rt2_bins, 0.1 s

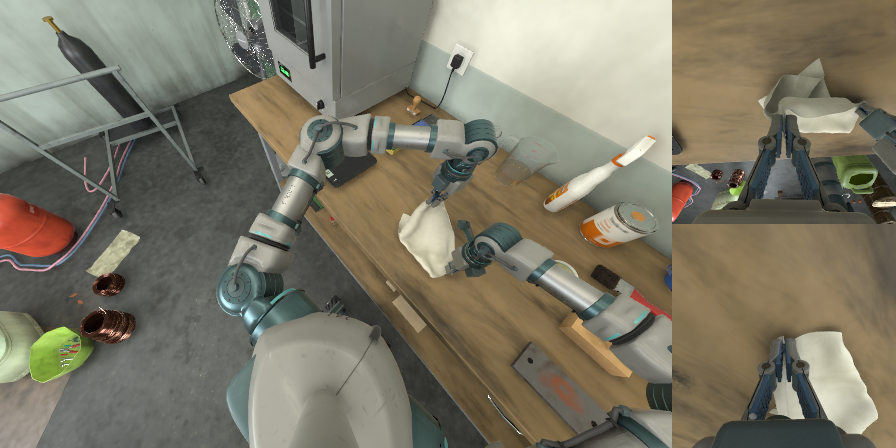R 457 -93 920, 1 0 -100, -69 72 0, 2. L 543 67 1039, 0 0 -100, -30 -95 0, 3. Base. Camera 83 42 1589, 34 31 -89, 66 -75 0

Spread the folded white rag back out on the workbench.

0 135 127 140 126 123 137 255 130 130 132 128 126 122 241 128 128 128
